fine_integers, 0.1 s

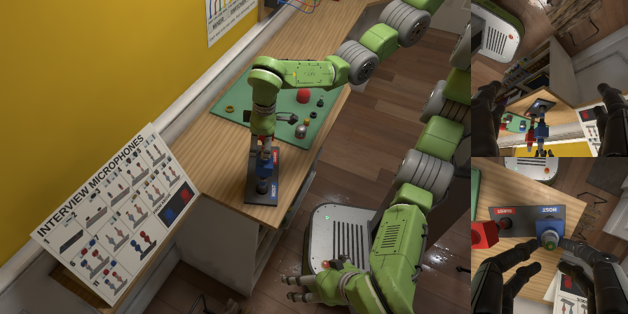R 490 170 222, 0 0 -100, -8 100 0, 26, tips 19 -21 147, 18 21 146, -18 21 146, -18 -20 147. L 304 503 181, 26 -43 -87, 85 52 0, 126, tips 18 74 147, 18 -74 147, -18 -74 147, -18 74 147. Base. Camera 435 830 946, 12 -64 -76, -98 -20 0
49000,17019,22194,-1322,31386,-10,2633,1869,-2138,14684,1842,2096,14643,-1842,2064,14644,-1842,-2038,14672,30405,50301,18098,12984,23232,-3466,12610,1842,7401,14657,1842,-7408,14653,-1842,-7408,14653,-1842,7408,14654,0,0,0

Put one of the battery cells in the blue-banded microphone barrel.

49047,17027,22399,-1321,31386,-8,2608,1869,-2125,14684,1842,2067,14612,-1842,2015,14624,-1842,-1994,14644,30409,50309,18093,12988,23236,-3455,12610,1842,7401,14657,1842,-7409,14653,-1842,-7409,14653,-1842,7410,14653,10,9,1
